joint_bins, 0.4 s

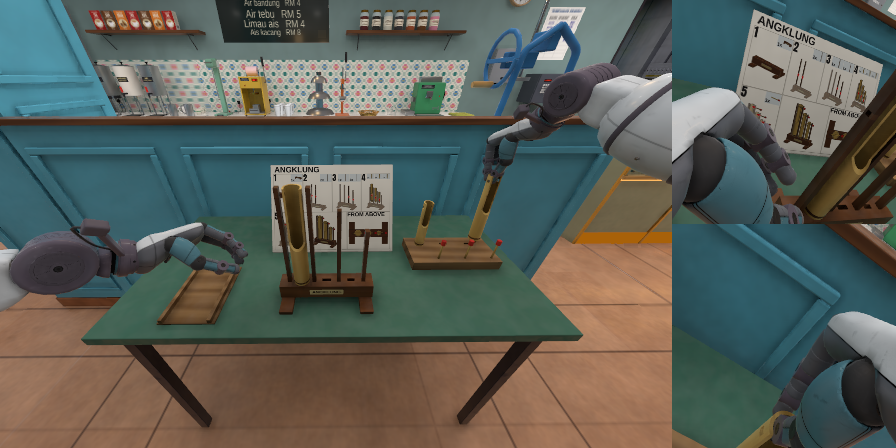R joints 129 59 -78 80 76 -71 21, 899 -459 273, 0 0 -100, 100 1 0, 0, tips 21 49 153, 25 67 155, 9 56 79. L joints 76 84 -47 127 95 -24 53, 637 226 176, 1 -83 -56, -100 -1 0, 20, tips 21 -38 153, 30 -78 154, 5 -78 155. Torso joints 287. Base. Head 0 33. Camera 265 0 516, 84 0 -55, 0 -100 0

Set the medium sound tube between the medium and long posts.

135 128 133 130 130 115 128 1 128 122 130 127 132 130 128 128 127 127 128 127 128 128 129 127 43 128 128 128 128 128 128 128 128 128 131 128 128 128 128 128
